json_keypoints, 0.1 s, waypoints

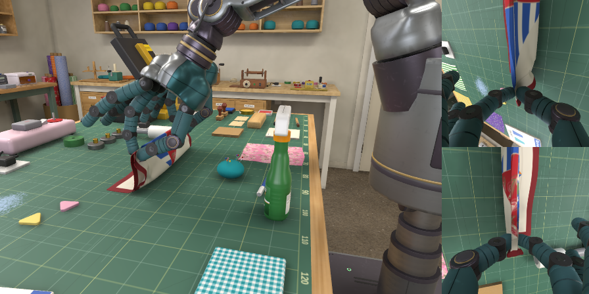R 119 -783 100, 0 -22 -98, 0 -98 22, 0, tips 0 -16 232, 37 125 232, 0 11 235, -37 124 233. L 413 -776 114, 20 -50 -84, 6 86 -50, 0, tips 0 16 233, 37 -124 233, 0 -11 235, -37 -124 233. Camera 1010 -418 336, -92 -25 -31, -26 97 0
{"right": {"points": [119.3, -757.5, 216.9, 119.1, -773.7, 97.6, 119.2, -793.2, 101.9], "thumb": [0.0, -15.6, 231.8], "index": [36.8, 124.5, 231.9], "middle": [0.0, 11.0, 235.0], "ring": [-36.8, 124.4, 232.5]}, "left": {"points": [388.7, -715.4, 214.8, 413.1, -767.2, 108.9, 411.9, -784.5, 118.9], "thumb": [0.0, 16.0, 232.9], "index": [36.8, -124.0, 232.6], "middle": [0.0, -11.0, 235.4], "ring": [-36.8, -124.0, 232.6]}}

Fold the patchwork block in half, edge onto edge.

{"right": {"points": [118.2, -717.0, 177.1, 118.4, -732.3, 57.6, 118.4, -752.1, 61.8], "thumb": [0.0, 8.8, 220.5], "index": [36.9, 124.6, 231.8], "middle": [0.0, -24.4, 215.9], "ring": [-36.9, 124.9, 232.2]}, "left": {"points": [390.2, -678.9, 183.1, 409.5, -715.7, 70.1, 408.8, -734.2, 77.7], "thumb": [0.0, -9.7, 221.1], "index": [36.9, -123.9, 232.7], "middle": [0.0, 26.0, 215.6]}}
